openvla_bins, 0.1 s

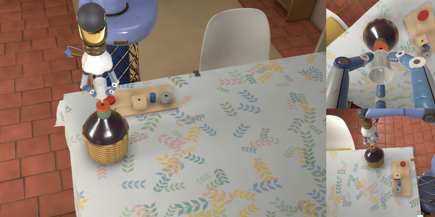R -192 -60 1141, -3 69 72, 75 -46 47, 33, tips 0 -23 146, 21 12 146, -22 13 146. Camera 1084, 3 -69 -72

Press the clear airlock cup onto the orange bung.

128 128 128 128 128 128 33 128 128 128 128 128 128 128 128 128
